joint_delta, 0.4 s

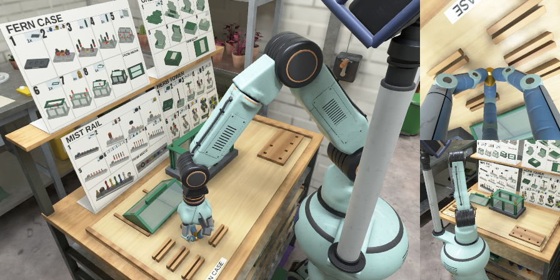R joints -45 31 112 -5 35 23, 324 329 67, 0 0 -100, 90 44 0, 8, tips 0 -12 146, 10 6 146, -10 6 146. Torso joints 321. Base. Camera -25 793 810, 44 -69 -57, -84 -54 0

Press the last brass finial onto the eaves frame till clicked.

R603466457513573384506t500521486i473484478m527484479 B500500500
